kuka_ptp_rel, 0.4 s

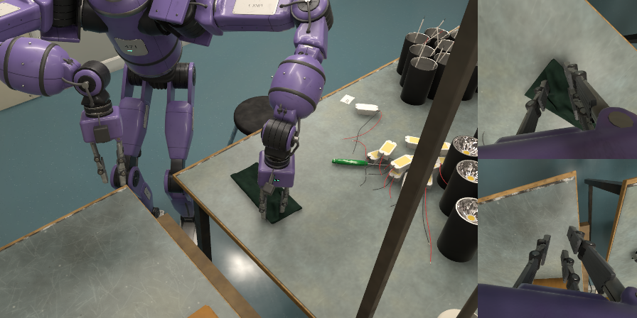R joints 127 48 -87 113 82 -74 75, 543 71 159, 24 9 -97, -35 94 0, 30. L joints 81 105 -77 103 98 -58 -160, 488 478 29, 0 0 -100, 3 -100 0, 36. Torso joints 358. Camera 1321 472 965, -73 -8 -68, -11 99 0

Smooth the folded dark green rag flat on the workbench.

R: GRIP(29.5)
L: PTP_REL {A1 -0.53, A2 -0.34, A3 -0.17, A4 -0.87, A5 1.06, A6 0.90, A7 -1.24}
